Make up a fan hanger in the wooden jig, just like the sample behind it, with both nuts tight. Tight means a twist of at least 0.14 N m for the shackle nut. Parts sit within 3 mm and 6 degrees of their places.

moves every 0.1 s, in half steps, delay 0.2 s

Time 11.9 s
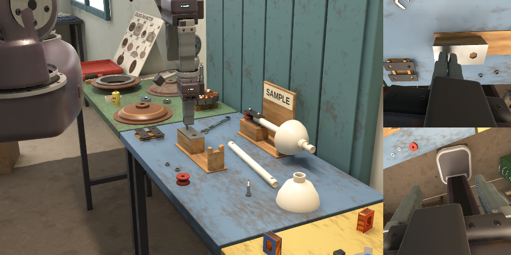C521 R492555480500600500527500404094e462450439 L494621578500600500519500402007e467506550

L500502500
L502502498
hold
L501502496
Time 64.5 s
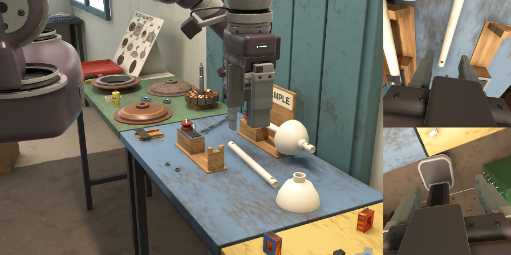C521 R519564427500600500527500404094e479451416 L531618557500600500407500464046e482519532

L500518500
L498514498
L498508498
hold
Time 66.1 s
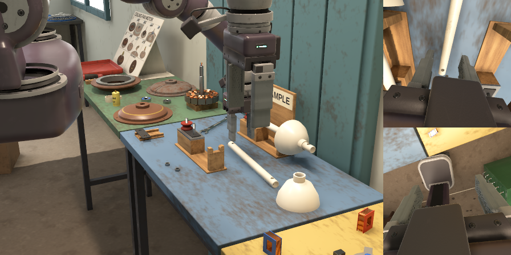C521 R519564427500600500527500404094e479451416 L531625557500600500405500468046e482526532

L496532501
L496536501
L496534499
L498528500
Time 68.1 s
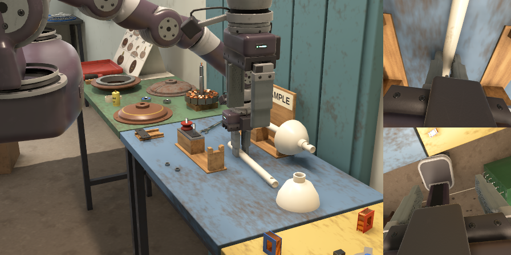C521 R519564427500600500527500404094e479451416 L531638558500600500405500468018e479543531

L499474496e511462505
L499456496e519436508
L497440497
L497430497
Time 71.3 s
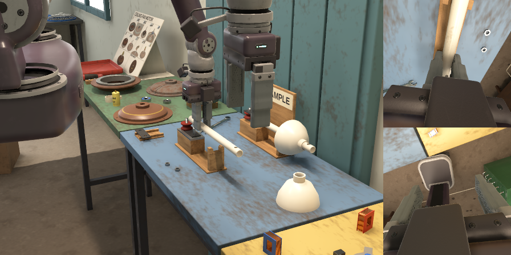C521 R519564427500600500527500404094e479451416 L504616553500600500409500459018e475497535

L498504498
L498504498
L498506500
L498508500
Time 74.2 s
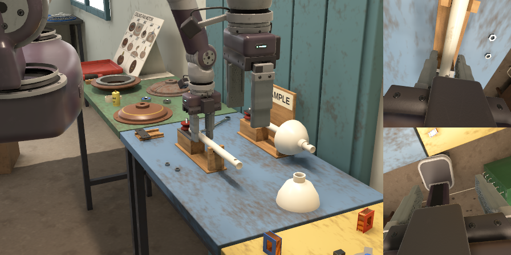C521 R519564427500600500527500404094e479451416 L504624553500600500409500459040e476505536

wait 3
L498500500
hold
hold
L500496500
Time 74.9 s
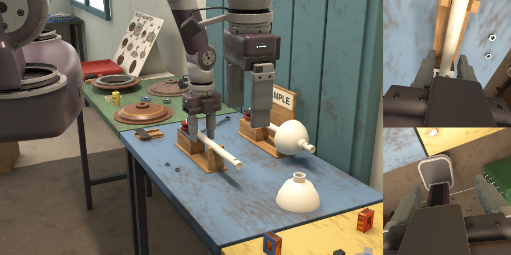C521 R519564427500600500527500404094e479451416 L503624553500600500409500459040e476505536

L500488500
L498474498
L498458498
L498446500
L483440513
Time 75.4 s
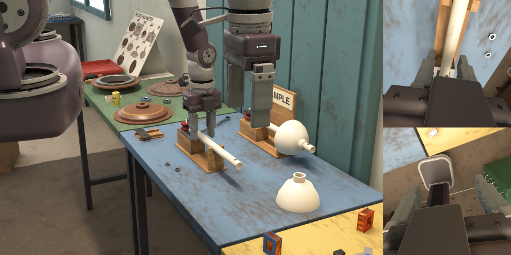C521 R519564427500600500527500404094e479451416 L504622554500600500409500459040e476503536

L467440529
L451462546
L438486558
L433500563
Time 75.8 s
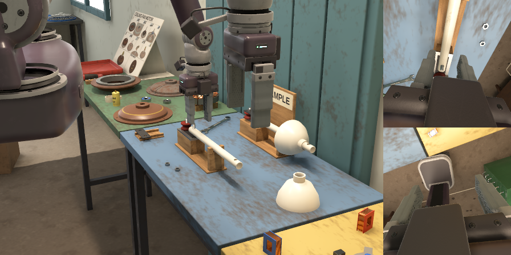C521 R519564427500600500527500404094e479451416 L501610556500600500409500459040e472492537

L433502563
L433502563
L433502561
L433502563
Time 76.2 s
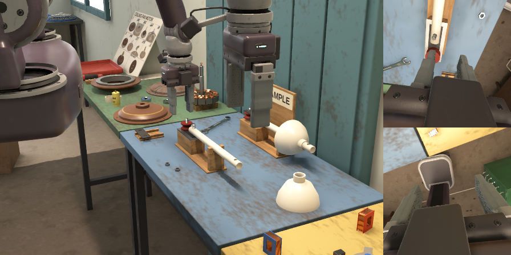C521 R519564427500600500527500404094e479451416 L489609568500600500409500459040e463490546

L431506562
L431516562
L431528560
L439546552
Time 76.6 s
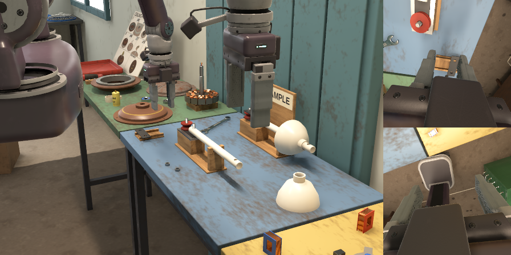C521 R519564427500600500527500404094e479451416 L474610582500600499409500459040e454492555

L452558542
L464558533
L474550525
L482536515
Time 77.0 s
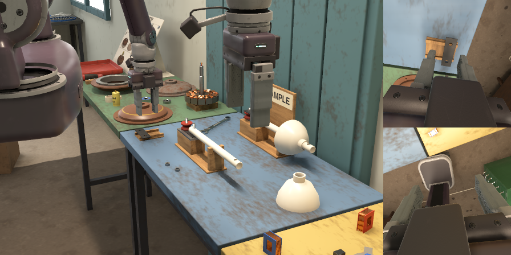C521 R519564427500600500527500404094e479451416 L461619594500600499409500459040e446501563

L488524508
L495510505
hold
hold
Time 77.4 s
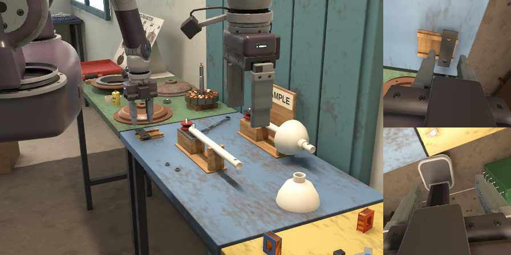C521 R519564427500600500527500404094e479451416 L457627598500600500409500459040e443510566

L498498498
L498500498
L498508498
L500516498
L501526496
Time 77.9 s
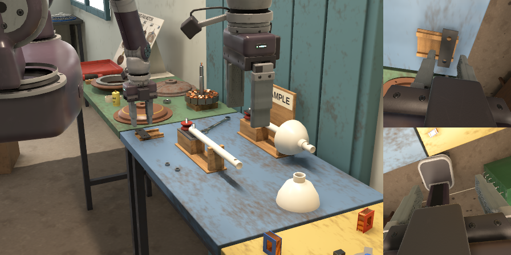C521 R519564427500600500527500404094e479451416 L457628598500600500409500459040e443511566

L501528496
L501528496
L500522498
L500512498
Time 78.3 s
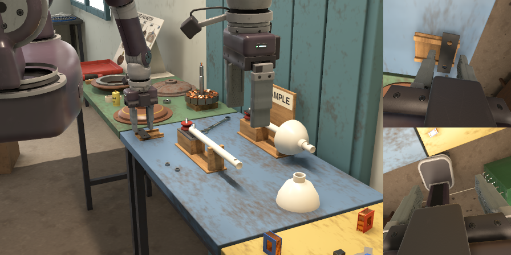C521 R519564427500600500527500404094e479451416 L457634598500600500409499459040e443516566

hold
hold
hold
hold
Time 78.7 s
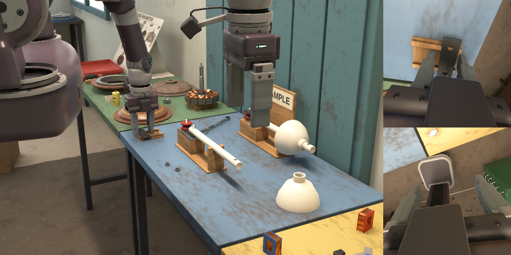C521 R519564427500600500527500404094e479451416 L458637598500600500409500459040e444519566

L498498498500500500460
hold
hold
hold
hold
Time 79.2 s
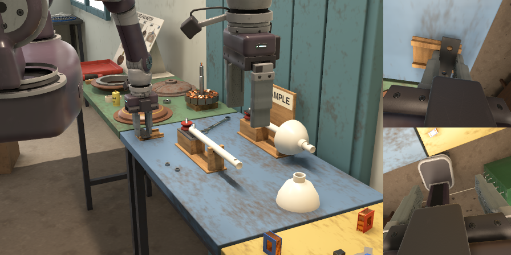C521 R519564427500600500527500404094e479451416 L458637598500600500409500459027e444519566

hold
L498488500
L498476500
L498462498
L499452496
L500438498
L503428497
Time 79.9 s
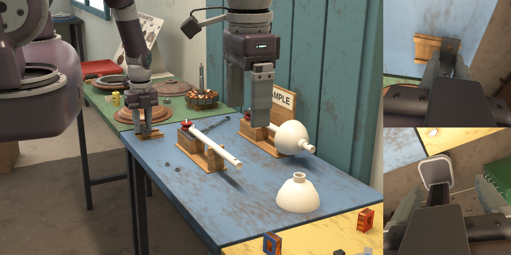C521 R519564428500600500527500404094e479451416 L458633598500600500409500459027e443515566

L510426492
L518428484
L532442474
L547458463
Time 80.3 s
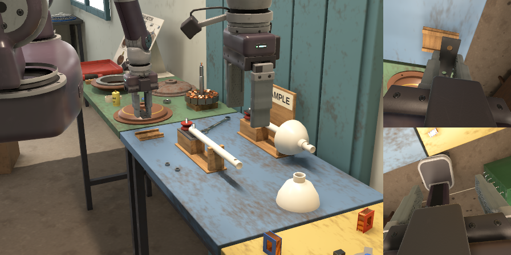C521 R519564427500600500527500404094e479451416 L459619598500600500409500459027e444502564

L557474457
L561484456
L564492453
L564494453
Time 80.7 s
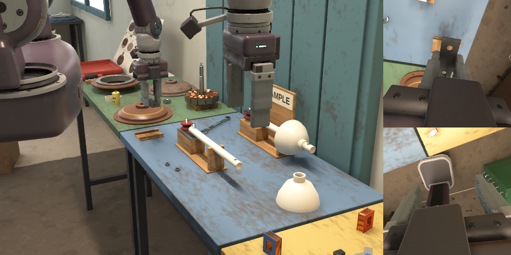C521 R519564427500600500527500404094e479451416 L468610591499600500409500459027e449494559

L564494453
L561492454
L561494454
L560496454
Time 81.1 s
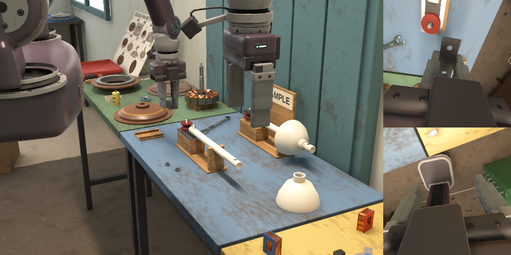C521 R519564427500600500527500404094e479451416 L482609582499600500409499459027e458493552

L547510463
L530522476
L513526487
L503520495
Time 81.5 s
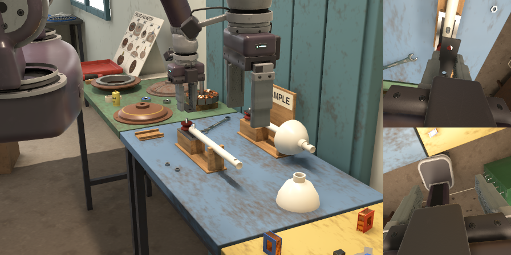C521 R519564427500600500527500404094e479451416 L494609573499600500409499459027e466494546

L497510497
hold
hold
hold
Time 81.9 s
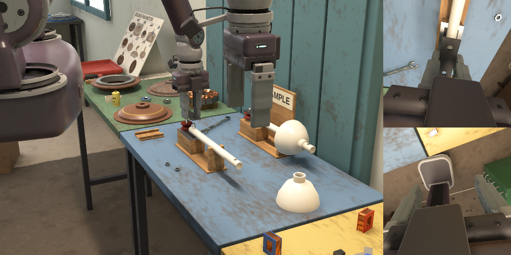C521 R519564427500600500527500404094e479451416 L496614572499600500409499459027e467498546

L498498498
L498504498
L497508497
L497508497
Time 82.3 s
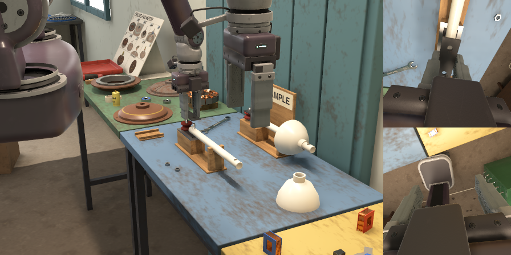C521 R519564427500600500527500404094e479451416 L496614572500600500409500459027e467498546

L498506500
L498506500
L498504500
L498504500
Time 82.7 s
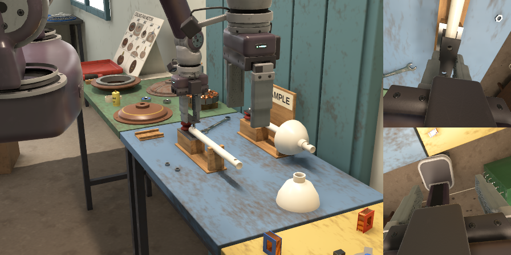C521 R519564427500600500527500404094e479451416 L496616571499600500409499459027e468500546

L498504498
L498504498
L498504498
L498506498
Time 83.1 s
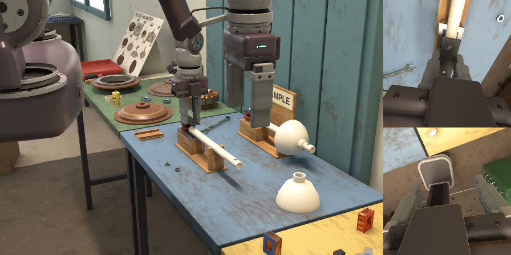C521 R519564427500600500527500404094e479451416 L495618572500600500409499459027e468501546

L498506498
L498506498
L498504500
L498502500
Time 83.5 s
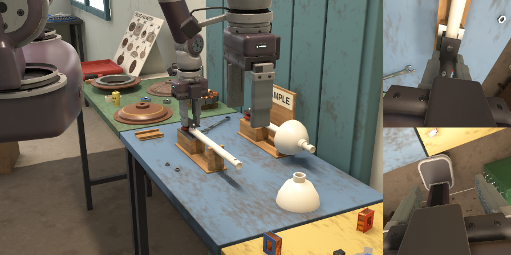C521 R519564427500600500527500404094e479451416 L495619571500600500409500459027e468503546

L498500500
L498502498
hold
hold
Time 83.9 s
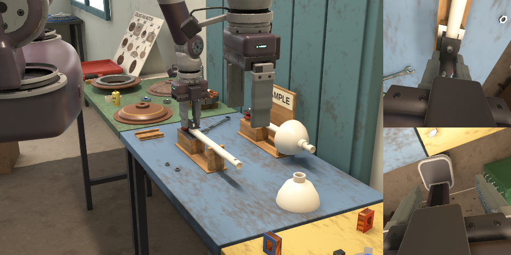C521 R519564427500600500527500404094e479451416 L495621572500600500409500459027e468504547

L498498500
hold
hold
L498498498500500500515
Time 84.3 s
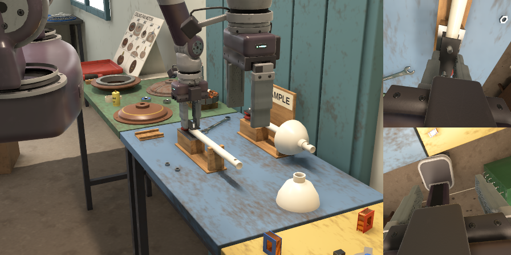C521 R519564427500600500527500404094e479451416 L495621572500600500409500459027e468504547

L498498498500500500511
hold
hold
hold
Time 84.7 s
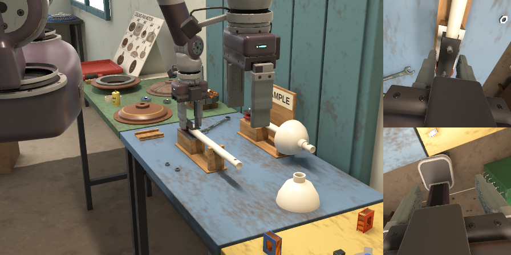C521 R519564427500600500527500404094e479451416 L495621572500600500409499459038e468504547

hold
L498494498
L498490498
L498486500
L498482500
L498478500
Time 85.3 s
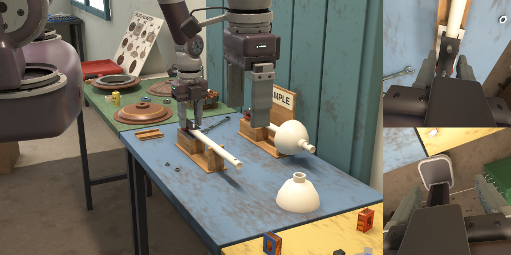C521 R519564427500600500527500404094e479451416 L495620571500600500409499459038e468504547

L498474500500498500500
L498470498500488500500
L497468495500478500500
L494466488500470500500
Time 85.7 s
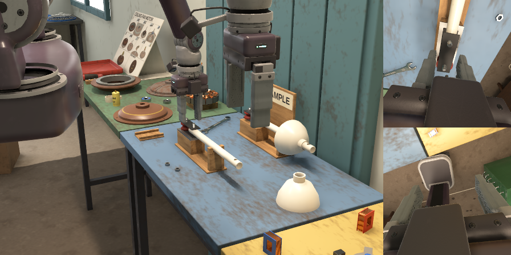C521 R519564427500600500527500404094e479451416 L495615572500600500409500458038e467500546

L490470481500464500500
L487478475500462500500
L482488469500462500500
L479496467500462500500
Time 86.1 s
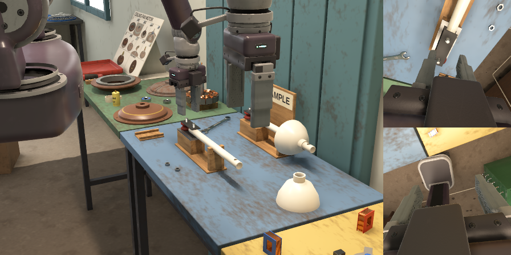C521 R519564427500600500527500404094e479451416 L494609569500600500422500438038e466493545

L478500469500462500500
L478504469498464500500
L479504467498464500500
L479502465500462502500
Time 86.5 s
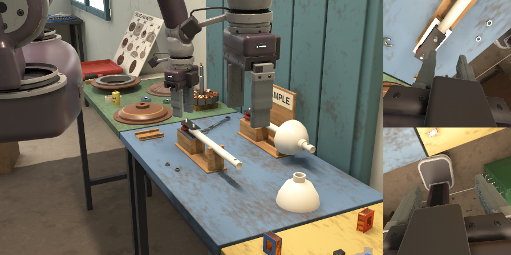C521 R519564427500600500527500404094e479451416 L490609563500600500442500418038e466490542

L479502467500462502500
L478504469500462500500
L478506469500464500500
L480510469500464500500
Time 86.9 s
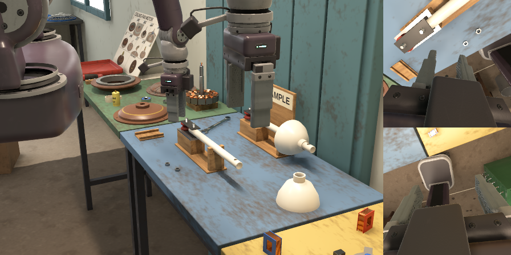C521 R519564427500600500527500404094e479451416 L486610556500600500467500406038e465488540

L484516472500462500500
L483522474500462500500
L486524479500462500500
L490528481500462500500
